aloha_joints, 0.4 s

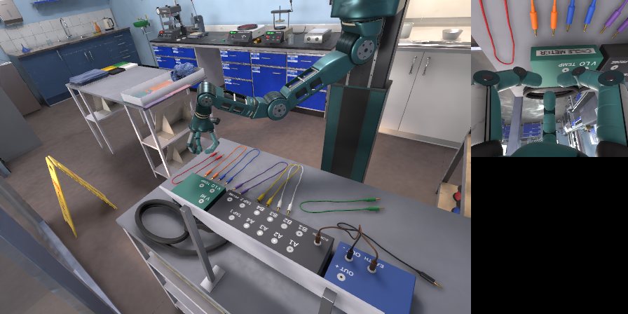R joints 40 57 62 -23 -99 -102, 555 -395 961, 37 8 -93, 46 85 25, 24, tips 0 -21 136, 18 10 137, -17 10 137. Torso joints 616. Base. Camera 1043 224 1503, -59 -54 -60, -59 79 -12
[0.695, 0.995, 1.090, -0.398, -1.735, -1.773, 0.17, 0.000, -0.021, 0.136, 0.018, 0.010, 0.137, -0.017, 0.010, 0.137, 0.616, 0.000, 0.000, 0.000]

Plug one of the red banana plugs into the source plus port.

[0.709, 1.078, 0.928, -0.464, -1.695, -2.221, 0.16, 0.000, -0.021, 0.136, 0.018, 0.010, 0.137, -0.017, 0.010, 0.137, 0.616, 0.000, 0.000, 0.000]
